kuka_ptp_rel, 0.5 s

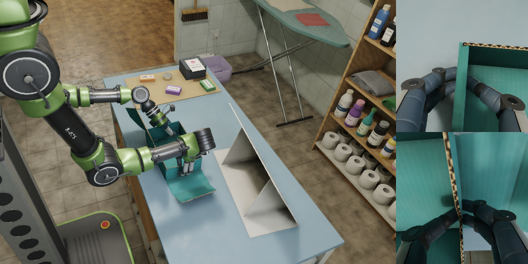R joints -4 10 78 40 -96 97, 475 -124 33, -19 -1 -98, 4 -100 0, 0, tips 0 -9 143, 12 5 145, -12 4 145. L joints -9 -6 90 41 -55 72, 529 108 25, 53 4 -85, 2 -100 -4, 4, tips 0 9 142, 12 -12 146, -12 -11 146. Torso joints 745. Base. Camera 142 -864 1025, 34 64 -69, 91 -42 6

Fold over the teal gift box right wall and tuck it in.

R: PTP_REL {A1 0.01, A2 0.06, A3 -0.10, A4 0.01, A5 0.01, A6 -0.02}
L: PTP_REL {A1 0.46, A2 6.28, A3 -3.66, A4 -3.92, A5 -10.68, A6 11.76}
L: GRIP(0.0)
L: SET_thumb({thumb_x 0.0, thumb_y -6.3, thumb_z -4.3})
L: SET_index({index_x 0.0, index_y 5.3, index_z -3.7})
L: SET_middle({middle_x 0.0, middle_y 5.8, middle_z -3.6})
